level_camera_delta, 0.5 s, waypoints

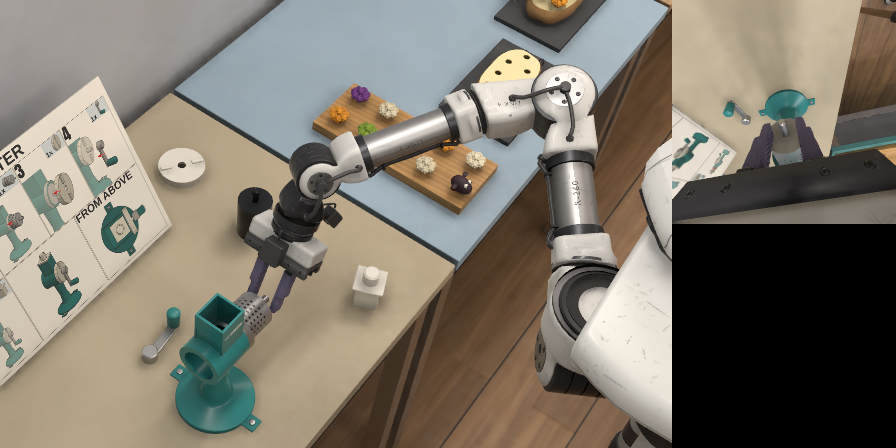R 46 1379 982, -25 90 -35, 81 0 -58, 32. Base. Camera 1532, 9 77 63, 99 -11 0

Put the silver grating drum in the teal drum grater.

R497500497501499500494 B500500500
